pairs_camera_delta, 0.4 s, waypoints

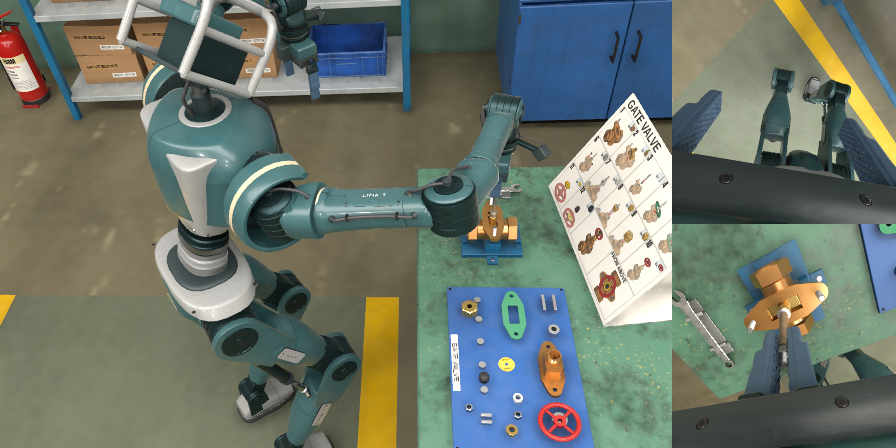R 344 -75 1456, 9 68 72, -29 71 -64, 9. L -79 -332 1582, 9 68 72, 53 58 -62, 110. Base. Camera 1196, -9 -68 -72

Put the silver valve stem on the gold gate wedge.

R: position x=+1 y=+1 z=+1 rotation rx=+4.6 ry=+33.3 rz=+34.9 grip=-9 | L: position x=+0 y=+0 z=+0 | base forward=+0 left=+0 turn_left=+0.0
